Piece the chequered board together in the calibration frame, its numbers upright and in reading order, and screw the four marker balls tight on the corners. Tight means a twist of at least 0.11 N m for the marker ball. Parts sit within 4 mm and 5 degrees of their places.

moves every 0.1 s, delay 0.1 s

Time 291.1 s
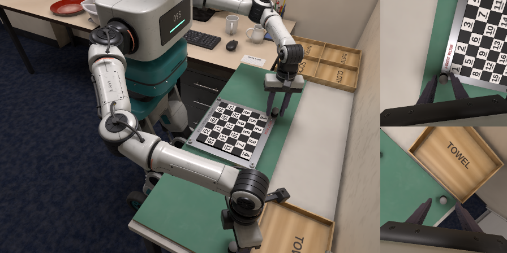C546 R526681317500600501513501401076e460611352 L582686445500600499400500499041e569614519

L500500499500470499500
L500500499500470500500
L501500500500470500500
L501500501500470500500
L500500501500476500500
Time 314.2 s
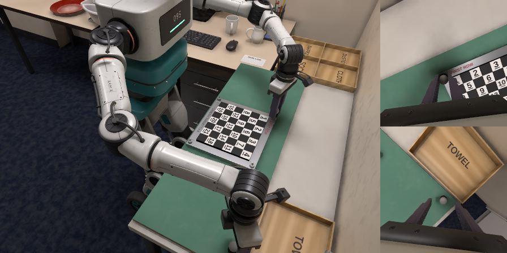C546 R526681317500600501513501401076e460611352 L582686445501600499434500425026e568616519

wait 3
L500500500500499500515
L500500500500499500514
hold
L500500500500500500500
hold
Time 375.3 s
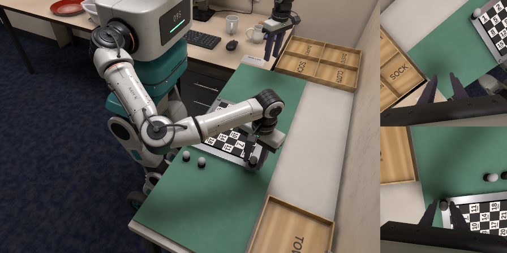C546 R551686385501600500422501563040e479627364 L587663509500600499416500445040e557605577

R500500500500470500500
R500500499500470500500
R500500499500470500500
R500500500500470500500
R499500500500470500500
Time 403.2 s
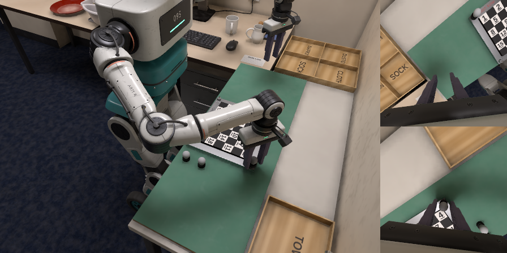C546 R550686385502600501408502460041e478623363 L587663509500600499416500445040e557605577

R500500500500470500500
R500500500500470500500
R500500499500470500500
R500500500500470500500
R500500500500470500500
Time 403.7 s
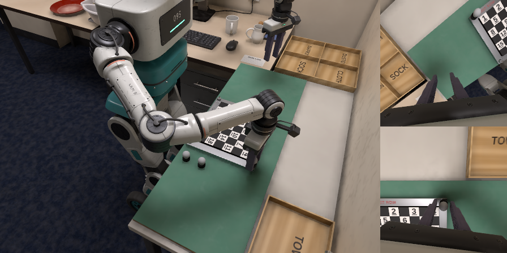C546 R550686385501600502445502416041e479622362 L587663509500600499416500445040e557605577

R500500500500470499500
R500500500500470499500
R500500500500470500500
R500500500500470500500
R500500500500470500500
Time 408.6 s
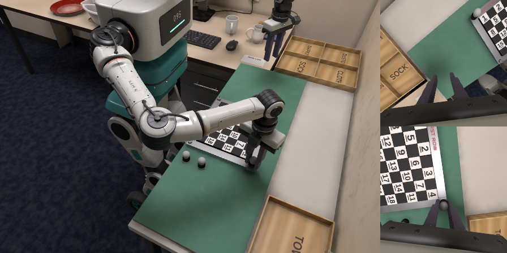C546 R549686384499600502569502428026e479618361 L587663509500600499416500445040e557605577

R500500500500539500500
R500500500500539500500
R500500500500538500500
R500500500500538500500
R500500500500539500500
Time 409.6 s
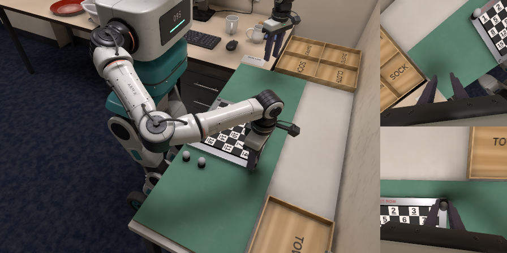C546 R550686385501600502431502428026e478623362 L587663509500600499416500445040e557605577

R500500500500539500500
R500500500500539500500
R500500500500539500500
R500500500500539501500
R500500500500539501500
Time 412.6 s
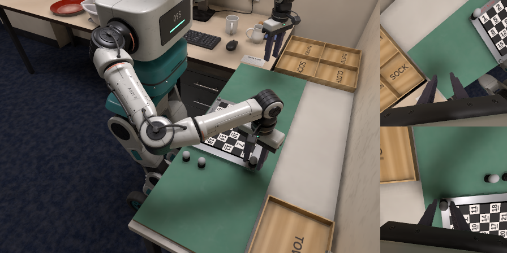C546 R551686385501600500419501559041e478627364 L587663509500600499416500445040e557605577

R500500500500470500500
R500500500500470500500
R500500499500470499500
R500500500500470499500
R500500501500470500500
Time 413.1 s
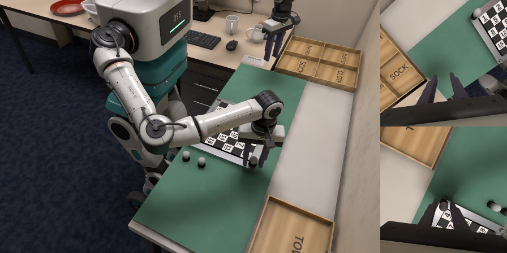C546 R551686385502600500400502505041e478625363 L587663509500600499416500445040e557605577

R500500501500470500500
R500500500500470500500
R500499499500470500500
R500500500500470500500
R500500501500470499500
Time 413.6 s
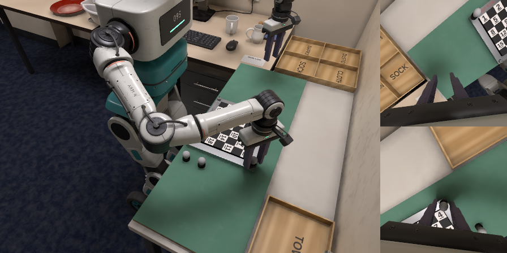C546 R550686386501600501414502450041e478623363 L587663509500600499416500445040e557605577

R500500500500470499500
R500500499500470500500
R500500499500470500500
R500500501500470500500
R500500501500470500500
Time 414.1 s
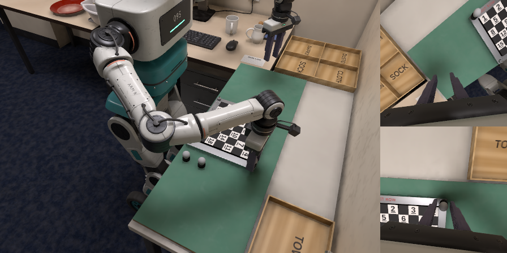C546 R550686385501600502450502413041e478622362 L587663509500600499416500445040e557605577

R500500500500470500500
R500500500500470500500
R500499499500470499500
R500500500501470499500
R499500500500470500500
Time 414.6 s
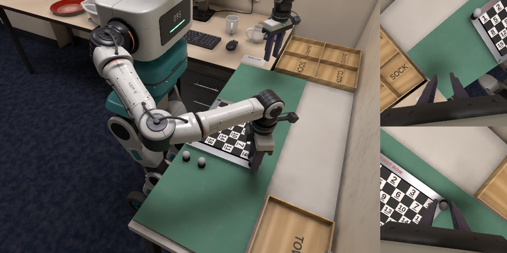C546 R549686385500600503512503401041e478620362 L586663509500600499416500445040e557605577

R500500500500470500500
R500500500500470500500
R500500500500470500500
R500500500500469500500
R500500500500475500500
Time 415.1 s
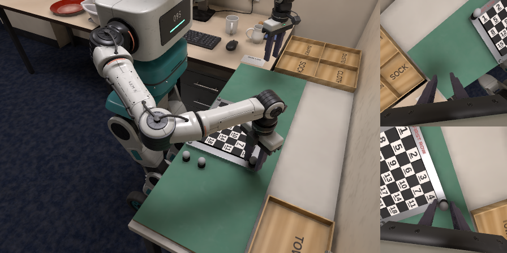C546 R549686384499600502560502420041e479619361 L587663509500600499416500445040e557605577

R500500500500488500500
hold
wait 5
R500500500500500500496
hold
hold
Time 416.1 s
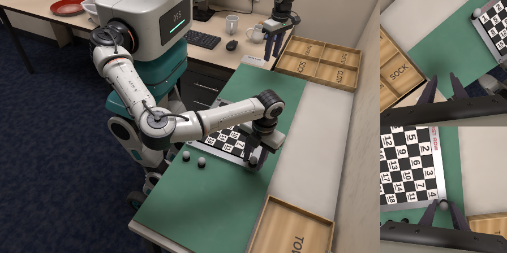C546 R549686384499600502573502431041e479618361 L587663509500600499416500445040e557605577

hold
R500500500500500500496
hold
R500500500500500500496
hold
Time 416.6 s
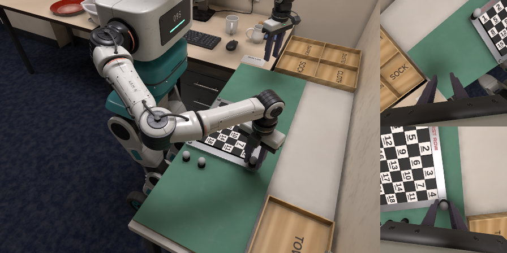C546 R549686384499600502573502431029e479618361 L587663509500600499416500445040e557605577

R500500500500500500496
hold
R500500500500500500496
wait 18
R500500500500508500500
R500500500500523500500
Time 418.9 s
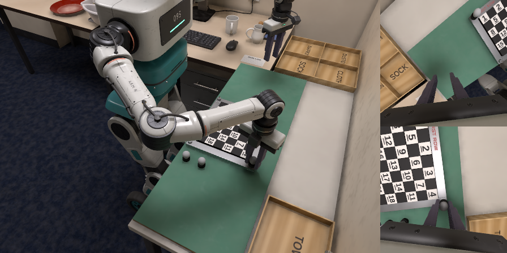C546 R549686384499600502569502428026e479618361 L587663509500600499416500445040e557605577

R500500500500535500500
R500500500500538500500
R500500500500539500500
R500500500500539500500
R500500500500534501500
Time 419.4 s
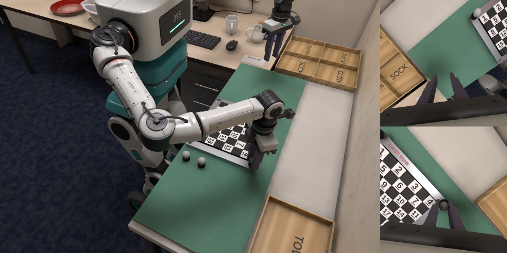C546 R549686385501600502506502400027e478620362 L587663509500600499416500445040e557605577

R500500500500487500500
hold
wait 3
R500500500500500500514
hold
hold
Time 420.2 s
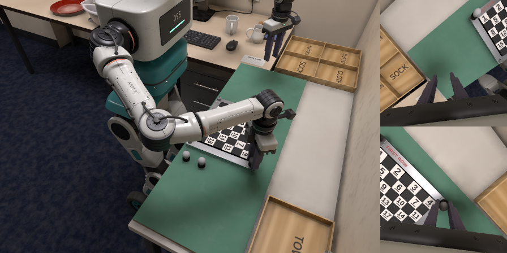C546 R549686385500600502517502401026e479620362 L587663509500600499416500445040e557605577

hold
hold
hold
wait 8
R500500500500494500500
R500500500500482500500
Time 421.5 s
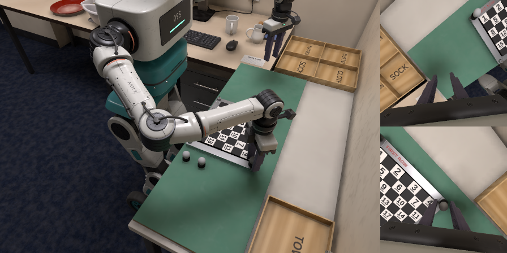C546 R549686385500600502521502402040e479620362 L587663509500600499416500445040e557605577

R500500500500473500500
R500500500500470500500
R500500500500470500500
R500500500500470499500
R500500500500470499500
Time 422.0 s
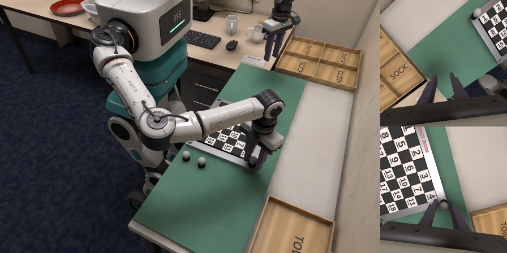C546 R549686384500600502569501428040e479618361 L587663509500600499416500445040e557605577

R500500500500470500500
R500500500500470500500
R500500500500476500500
R500500500500488500500
hold
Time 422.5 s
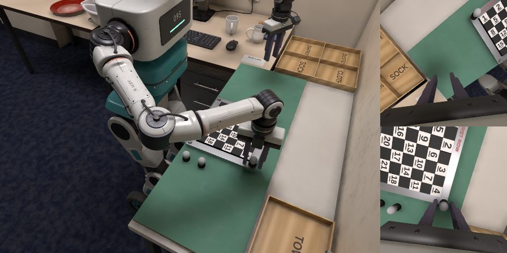C546 R550686384500600501594501465040e479617361 L587663509500600499416500445040e557605577

hold
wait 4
R500500500500500500496
hold
hold
R500500500500500500496
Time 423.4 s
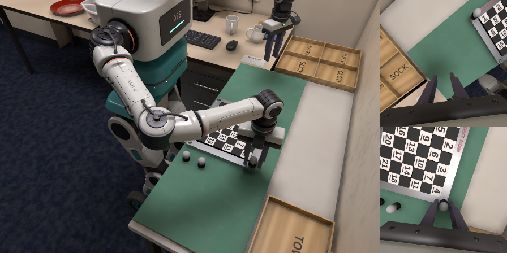C546 R550686384500600501594501465036e479617361 L587663509500600499416500445040e557605577

hold
R500500500500500500496
hold
R500500500500500500496
hold
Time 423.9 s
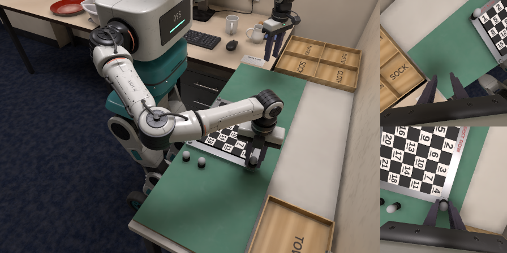C546 R550686384499600501594501465027e479617361 L587663509500600499416500445040e557605577

hold
hold
R500500500500500500496
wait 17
R500500500500502500500
R500500500500506500500
R500500500500510500500
R500500500500498500500
hold
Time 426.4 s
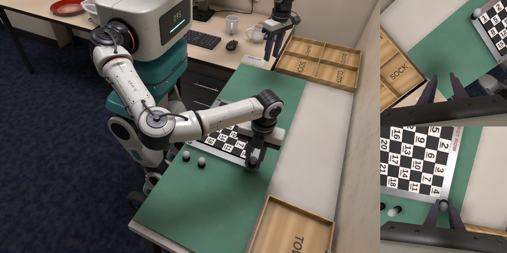C546 R550686384500600502592501461027e479618361 L587663509500600499416500445040e557605577

hold
hold
hold
R500500500500500500514
hold
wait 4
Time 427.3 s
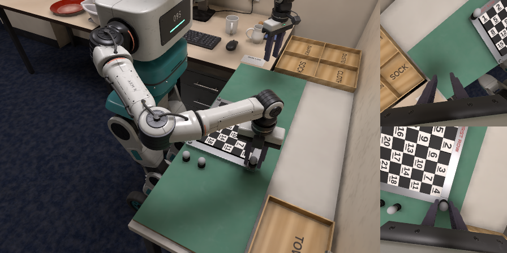C546 R550686384499600502593501463041e479617361 L587663509500600499416500445040e557605577

hold
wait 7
R500492500
R500483501
R500474500
R498469500
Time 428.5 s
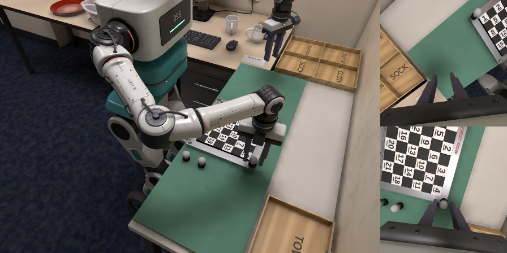C546 R550681384500600502593501463041e479616361 L587663509500600499416500445040e557605577

R492468501500504500500
R484474502500510500500
R477485502500514501500
R473494502500516501500
R471499503500517500500
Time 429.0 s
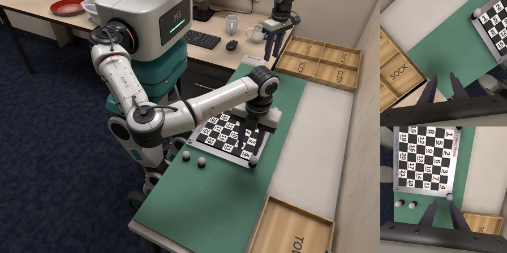C546 R540668385500600501584501446041e472611356 L587663509500600499416499445040e557605577

R471500503500518500500
R471500503501518501500
R471500503501517501500
R471501503500517501500
R470502503500517501500
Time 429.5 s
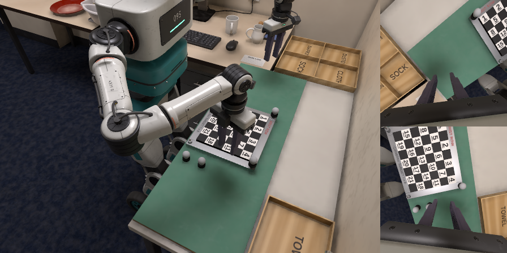C546 R525668386501600501564501423041e461611352 L587663509500600499416499445040e557605577

R471502503500518501500
R471504503500518500500
R472510503500516500500
R475516503501515501500
R484522502501509501500
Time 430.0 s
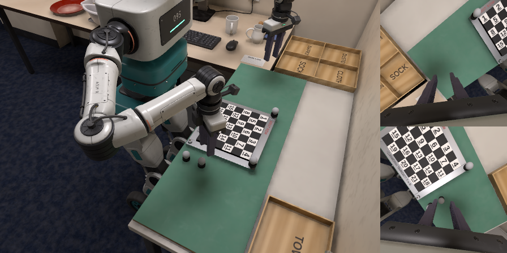C546 R508672388501600501533501405041e445612349 L586663509500600499416499445040e557605577

R495523501500503500500
R500519500
R500513499
R500506500
hold
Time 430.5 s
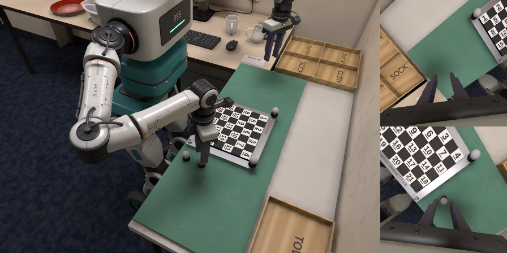C546 R507681389501600501530501405041e443615349 L587663509500600499416500445040e557605577

R500500500
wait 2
R500502500
R501505499
R501506499
R500505500
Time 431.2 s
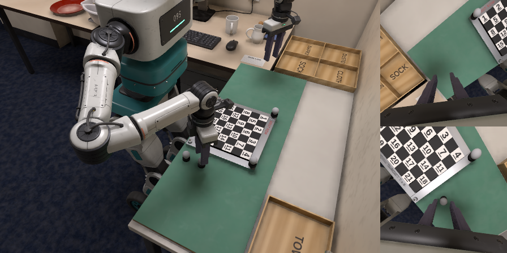C546 R507683388501600501530501405041e443616349 L587663509500600499416500445040e557605577

R500505501
R500506500
R500506500
R500506500
R500505500
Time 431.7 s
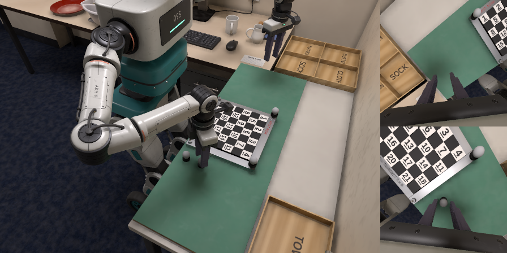C546 R507686388501600501530501405041e443617350 L587663509500600499416500445040e557605577

R500505500
R500506500
R500506500
R500505500
R500505500
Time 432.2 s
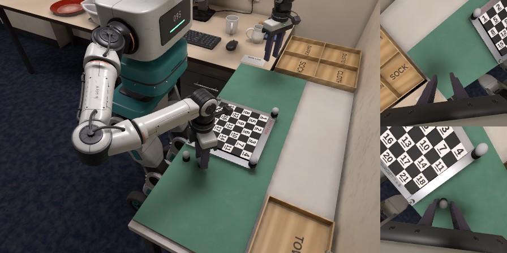C546 R507689388501600501530501405041e443618350 L587663509500600499416500445040e557605577

R500506500500500501500
R500506500
R501505499
R501503500
R500502500
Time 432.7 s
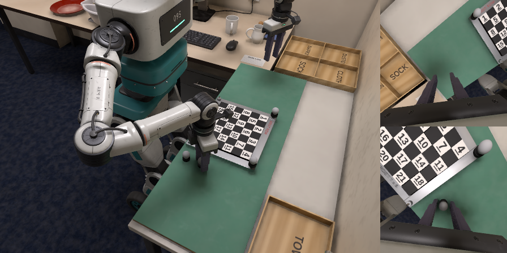C546 R507692388500600501530501405041e444619350 L587663509500600499416500445040e557605577

hold
hold
R500500500500500500481
hold
hold
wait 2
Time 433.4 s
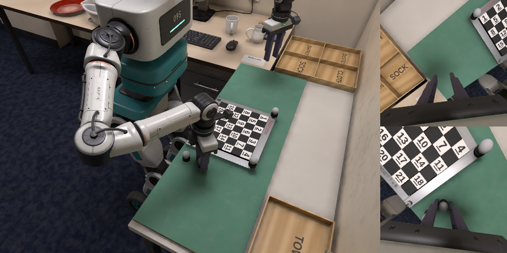C546 R507692388500600501530501405026e444619350 L587663509500600499416500445040e557605577

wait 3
R500499500
R500494500
R500487500
R500479502
R501474504500499500500e504488498
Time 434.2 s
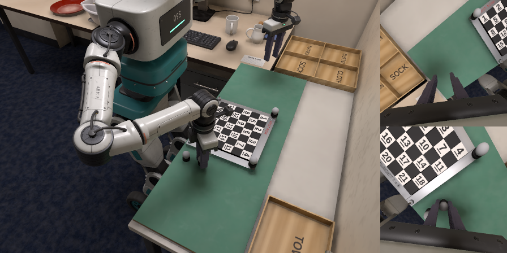C546 R507688388500600501530501405026e444618350 L587663509500600499416500445040e557605577

R503475512500496500500
R506480521500493500500
R507486526500491500500
R508490528500490500500
R508494530500490501500
